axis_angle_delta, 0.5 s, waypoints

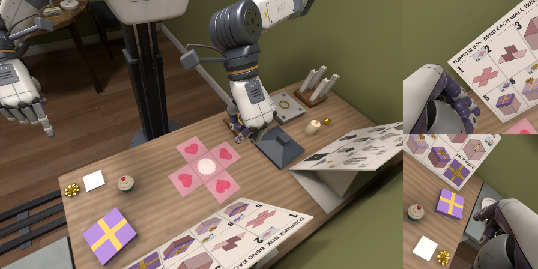R 331 -385 285, 0 0 -100, 100 0 0, 71, tips 15 -12 123, 16 105 124, 6 44 80, -10 39 72, -22 38 69. L 625 -19 326, 0 0 -100, -100 0 0, 0, tips 21 -44 81, 18 -48 125, 6 -44 74, -10 -40 66, -22 -39 60. Camera 796 -249 687, -48 36 -80, 50 86 8

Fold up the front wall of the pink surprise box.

right position: 2.1 0.7 -0.3; gripper: 4.9; thumb: 0.0 1.6 0.0; index: 0.0 -1.6 -0.2; middle: 0.0 0.0 -0.5; ring: 0.0 0.1 -0.6; little: 0.1 0.1 -0.9
left position: -1.1 1.0 -0.8; rotation: 0.00 0.00 -1.00 3.7; thumb: 0.1 -0.1 0.0; index: 0.0 -0.1 0.0; middle: 0.0 0.0 0.2; ring: 0.0 0.0 0.0; little: 0.0 0.1 0.0
